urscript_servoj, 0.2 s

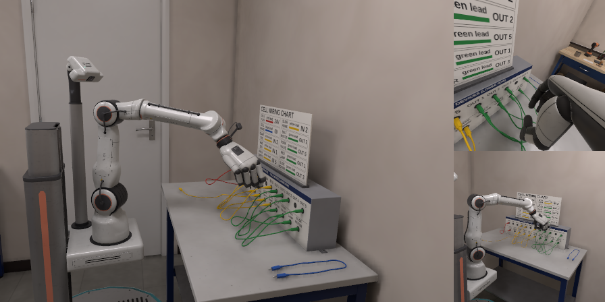R joints 28 -4 103 -33 52 48, 575 -293 186, 32 11 -94, 28 -96 -1, 8, tips 24 45 155, 25 89 157, 9 61 105, -14 57 94, -30 56 85. Torso joints 283. Base. Camera 16 -1390 573, 37 91 -20, 93 -37 4
servoj([0.4867, -0.0745, 1.7971, -0.5785, 0.8991, 0.8447])
rq_move(239)
set_thumb([0.024, 0.045, 0.155])
set_index([0.025, 0.089, 0.157])
set_middle([0.009, 0.061, 0.105])
set_ring([-0.014, 0.057, 0.094])
set_little([-0.030, 0.056, 0.085])
set_torso([0.283])
set_base([0.000, 0.000, 0.0000])

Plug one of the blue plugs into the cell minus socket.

servoj([0.6032, -0.0388, 1.7659, -0.4440, 0.8391, 0.6562])
set_index([0.025, 0.088, 0.157])
set_middle([0.009, 0.062, 0.105])
set_base([0.000, 0.000, -0.0001])
